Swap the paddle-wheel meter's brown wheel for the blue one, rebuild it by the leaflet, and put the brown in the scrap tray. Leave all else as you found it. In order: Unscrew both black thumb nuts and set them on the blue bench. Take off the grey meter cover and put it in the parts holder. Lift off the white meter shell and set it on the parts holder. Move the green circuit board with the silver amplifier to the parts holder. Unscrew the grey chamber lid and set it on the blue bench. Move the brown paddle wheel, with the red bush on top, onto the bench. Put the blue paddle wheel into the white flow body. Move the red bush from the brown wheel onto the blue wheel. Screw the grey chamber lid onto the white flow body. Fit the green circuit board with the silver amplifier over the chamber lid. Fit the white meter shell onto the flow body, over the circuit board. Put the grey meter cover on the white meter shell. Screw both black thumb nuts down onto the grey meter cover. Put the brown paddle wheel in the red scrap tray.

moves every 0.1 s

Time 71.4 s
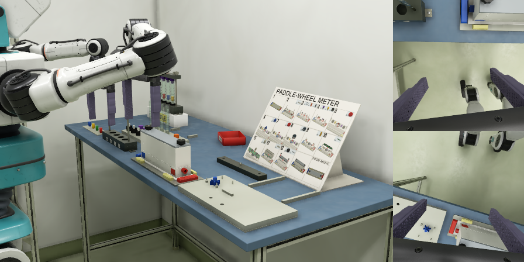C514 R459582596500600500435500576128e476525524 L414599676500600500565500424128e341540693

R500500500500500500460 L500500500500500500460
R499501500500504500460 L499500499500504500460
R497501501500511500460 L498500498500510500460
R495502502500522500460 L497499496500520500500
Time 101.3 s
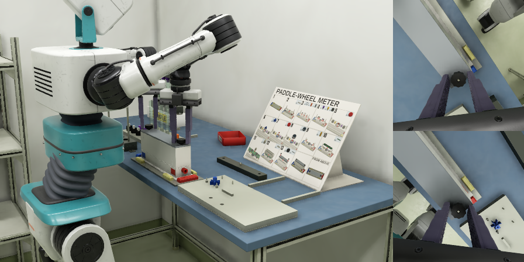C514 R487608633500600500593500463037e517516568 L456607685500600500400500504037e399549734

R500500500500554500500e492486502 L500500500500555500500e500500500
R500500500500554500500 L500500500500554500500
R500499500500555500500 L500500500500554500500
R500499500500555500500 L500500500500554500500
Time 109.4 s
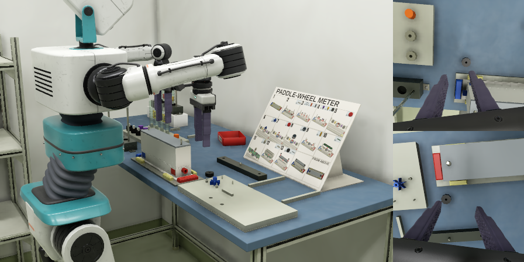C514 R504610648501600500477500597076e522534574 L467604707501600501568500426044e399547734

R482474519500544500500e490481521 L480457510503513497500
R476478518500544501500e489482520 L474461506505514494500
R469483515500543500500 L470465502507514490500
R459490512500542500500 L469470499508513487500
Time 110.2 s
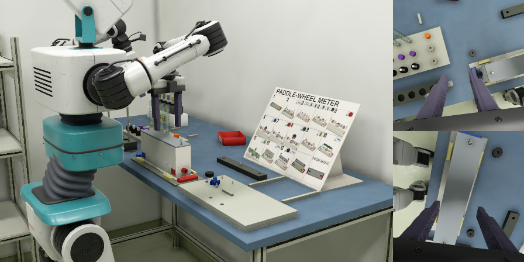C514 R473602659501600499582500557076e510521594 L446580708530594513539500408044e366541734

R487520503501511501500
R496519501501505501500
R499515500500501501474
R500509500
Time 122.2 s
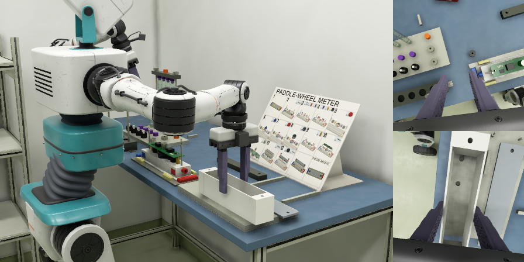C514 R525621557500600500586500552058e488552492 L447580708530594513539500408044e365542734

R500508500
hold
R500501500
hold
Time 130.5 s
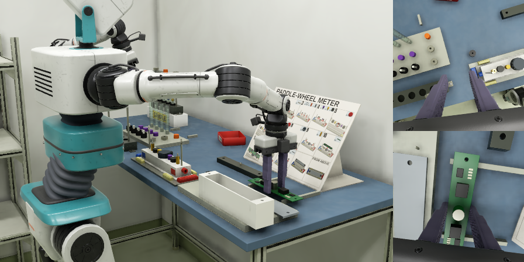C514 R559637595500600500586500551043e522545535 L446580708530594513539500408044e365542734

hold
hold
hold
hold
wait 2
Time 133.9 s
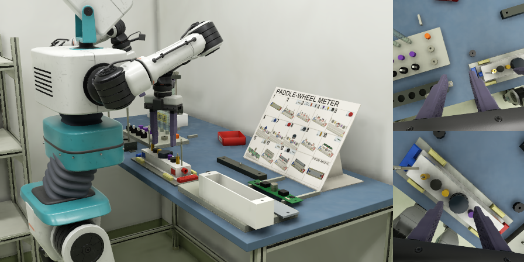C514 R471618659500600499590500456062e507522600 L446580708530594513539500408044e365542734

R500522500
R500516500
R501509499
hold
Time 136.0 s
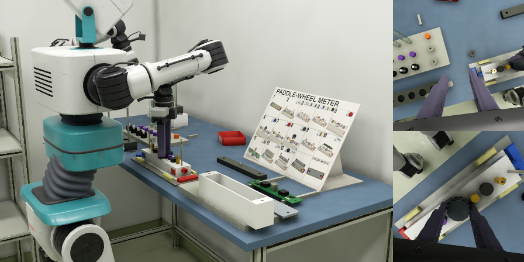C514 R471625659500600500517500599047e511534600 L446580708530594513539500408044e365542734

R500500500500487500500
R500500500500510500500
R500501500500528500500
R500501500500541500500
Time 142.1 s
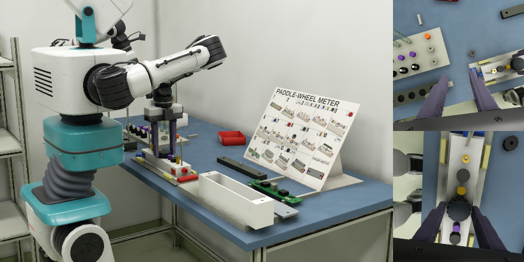C514 R471625659500600500592500540054e510531600 L446580708530594513539500408044e365542734

R501500500500555500500
R500500500500554500500e495489502
R500500500500551500487
R499499500500534500500
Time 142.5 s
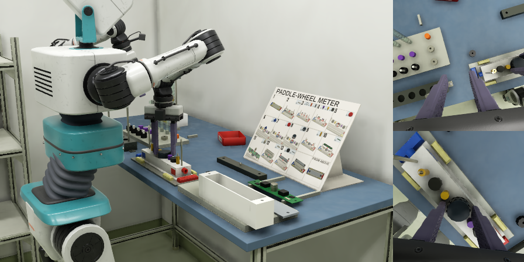C514 R471625659500600500593500464054e508527601 L446580708530594513539500408044e365542734

R500500500500513500500
R500500500500490500500
R500500500500472500500
R500500500500458500500
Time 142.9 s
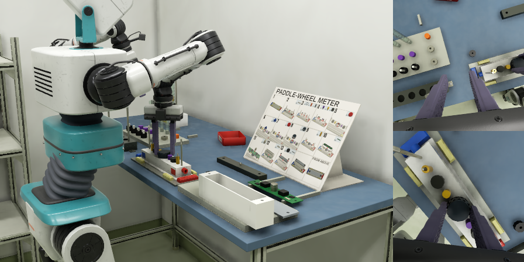C514 R471625659500600500599500487047e508527601 L446580708530594513539500408044e365542734

R500500500500450500492
R500500500500446500500
R500500500500445500500e503506498
R500500500500446500500
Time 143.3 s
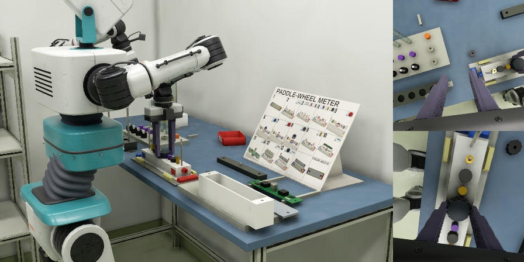C514 R471625659500600500577500564047e510531600 L446580708530594513539500408044e365542734

R500500500500446500500
R500500500500446500500
R500500500500449500510
R500500500500466500507
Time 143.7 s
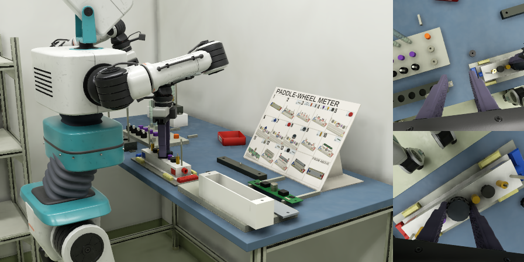C514 R471625659500600500511500599047e511535600 L446580708530594513539500408044e365542734

R500500500500487500500
R500500500500509500500e499495500
R500500500500528500500
R500500500500542500500
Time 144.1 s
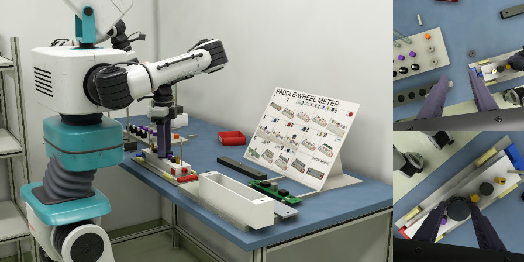C514 R471625659500600500533500594054e511534600 L446580708530594513539500408044e365542734

R500500500500550500500
R500500500500553500500
R500500500500554500500e497491501
R500500500501555500500
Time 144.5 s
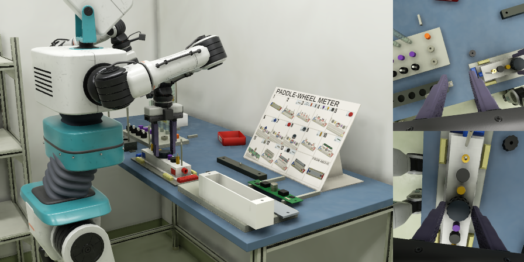C514 R472625659500600500592500540054e510531600 L446580708530594513539500408044e365542734

R500500500501555500500
R499500500500554501500
R500500500500551500487e495490502
R501500500500534500500
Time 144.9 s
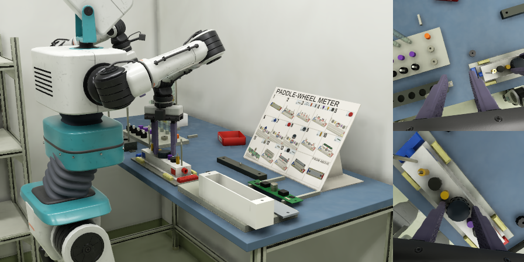C514 R471625659500600500593500464054e508527601 L446580708530594513539500408044e365542734

R499500500500513500500
R500500500500491500500
R500500500500472500500
R500500500500458500500
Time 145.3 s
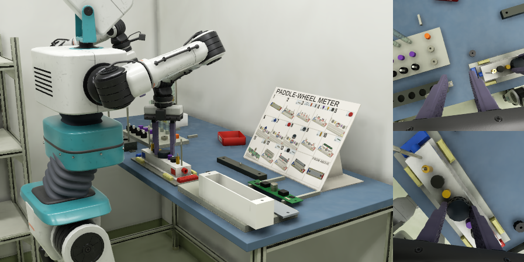C514 R471625659500600500599500487046e508528601 L446580708530594513539500408044e365542734

R500500500500449500494
R500500500500446500500
R500500500500446500500e502505499
R500500500500446500500
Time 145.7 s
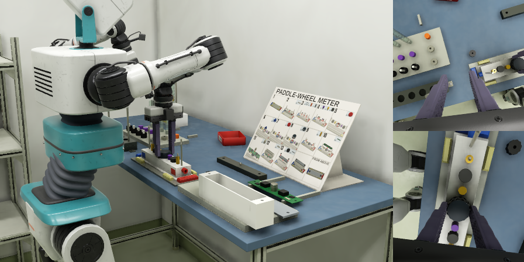C514 R471625659500600500577500564046e510531600 L446580708530594513539500408044e365542734

R500500500500446500500
R500500500500445500500
R500500500500449500510
R500500500500466500508
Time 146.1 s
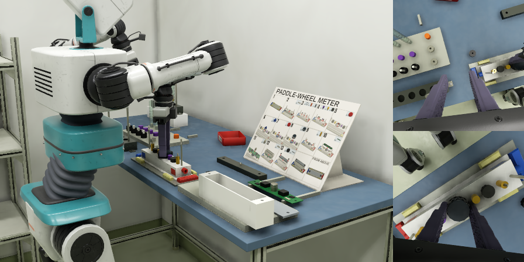C514 R471625659500600500511500599046e511535599 L446580708530594513539500408044e365542734

hold
R500500500500509500500
R500500500500527500500
R500500500500542500500e497491501
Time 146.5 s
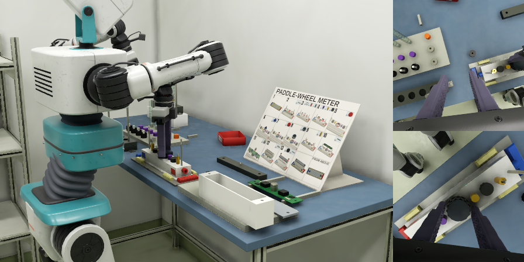C514 R471625659500600500533500594054e511535599 L446580708530594513539500408044e365542734

R500500500500551500500
R499500500500554500500
R500500500500554500500
R500500500500554500500
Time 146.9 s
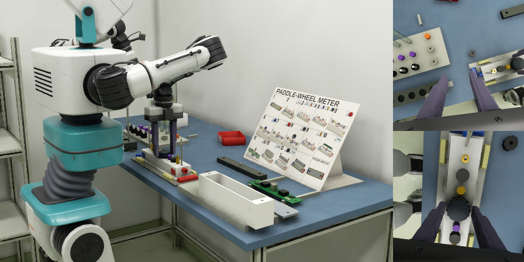C514 R471625659500600500592500540054e510531600 L446580708530594513539500408044e365542734

R500500500500554500500
R500499500500554500500e495489502
R500500500500551500487
R500500500500534499500
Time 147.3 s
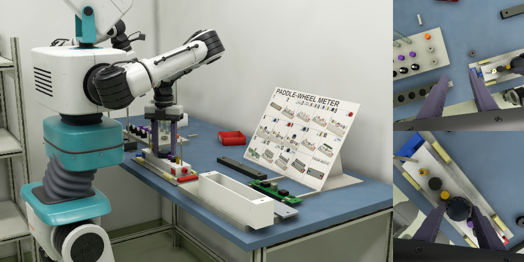C514 R471625659500600500593500464054e508527601 L446580708530594513539500408044e365542734

R500500500500513499500
R500500500500491500500
R500500500500473500500
R500500500500458500500
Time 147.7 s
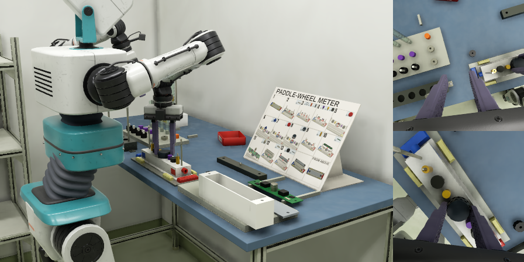C514 R471625659500600500599500486047e508527601 L446580708530594513539500408044e365542734

R500500500500449500493
R500500500500446500504
R500500500500446500500
R500500500500446500500e502505499
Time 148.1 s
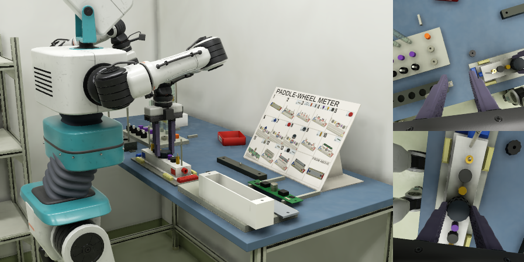C514 R471625659500600500577500564047e510532600 L446580708530594513539500408044e365542734

R500500500500446500500
R500500500500445500500
R500500500500449500510
R500500500500466500508
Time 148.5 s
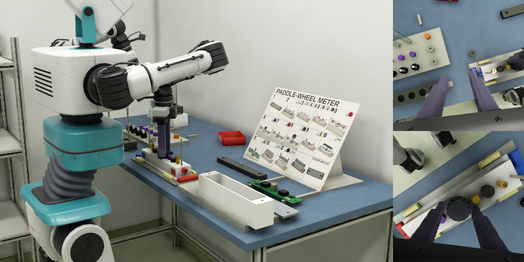C514 R471625659500600500511500599057e511534599 L446580708530594513539500408044e365542734

R500500500500484500500
hold
hold
hold
hold
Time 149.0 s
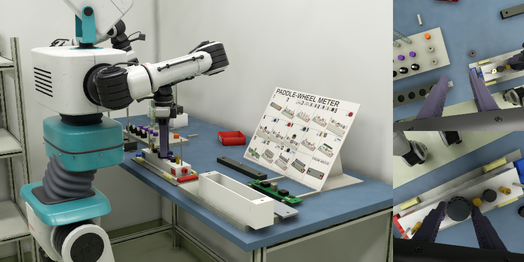C514 R471625659500600500503500600055e511535599 L446580708530594513539500408044e365542734

R500500500500514500500
R500500500500530500500
R500500500500543500500e497492502
R500500500500551500500
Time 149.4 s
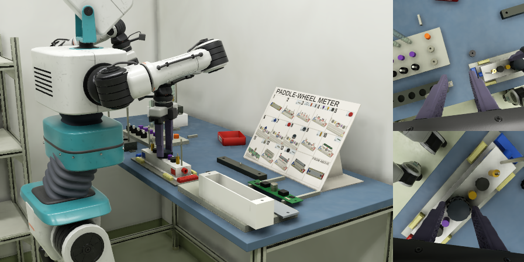C514 R471625659500600500551500586055e511533600 L447580708530594513539500408044e365542734

R500500500500553500500
R500500500500554500500
R500500500500554500500e496490501
R500500500500554500500
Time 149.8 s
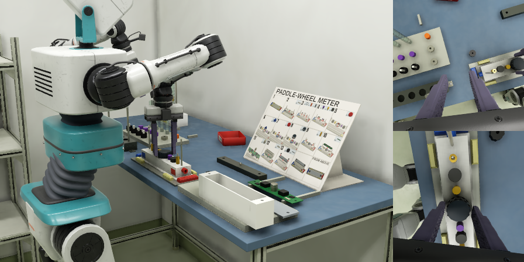C514 R472625659500600500598500520055e509530600 L446580708530594513539500408044e365542734

R500500500500555500500
R500500500500551500487
R500500500500534500500
hold
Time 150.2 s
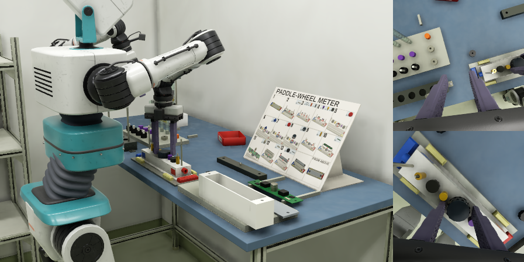C514 R471625659500600500591500459051e508527601 L446580708530594513539500408044e365542734

R500500500500490500500
R500500500500472500500
R500500500500459500500
R500500500500450500494e503507499
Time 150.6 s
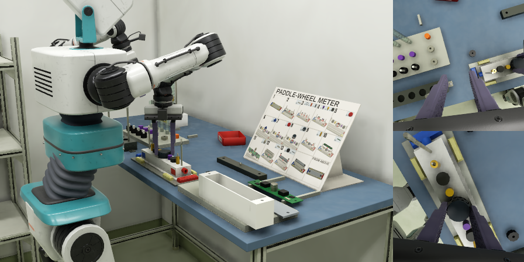C514 R471625659500600500600500506046e509529601 L447580708530594513539500408044e365542734

R500500500500446500500
R500500500500445500500
R500500500500446500500
R500500500500446500500e503505498
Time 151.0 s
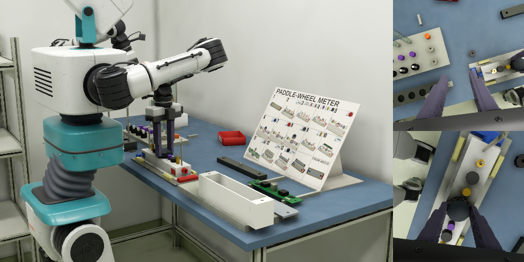C514 R471625659500600500562500578046e510533600 L446580708530594513539500408044e365542734

R500500500500445500500
R500500500500449500510
R500500500500466500508
R500500500500487500500
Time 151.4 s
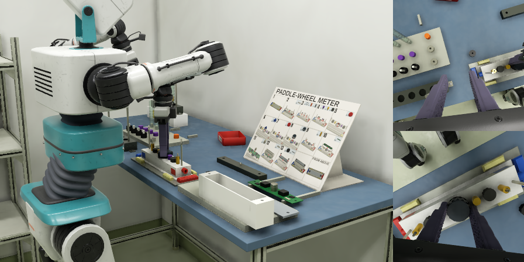C514 R471625659500600500505500600047e511535599 L446580708530594513539500408044e365542734

R500500500500510500500
R500500500500528500500
R500500500500541500500e498492500
R500500500500550500500
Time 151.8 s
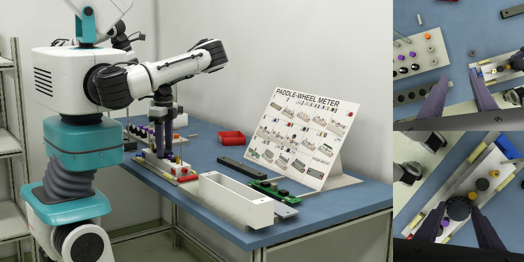C514 R471625659500600500551500586054e511533600 L446580708530594513539500408044e365542734

R500500500500554500500
R500500500500555500500
R500500500500554500500
R500500500500554500500e496490501
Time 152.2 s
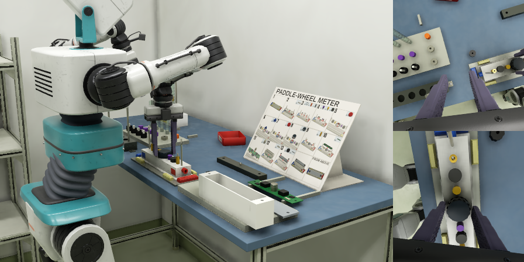C514 R471625659500600500598500520054e510531600 L446580708530594513539500408044e365542734

R500500500501554500500
R500500500501551500487
R500500500500534500500
R500500500500513500500
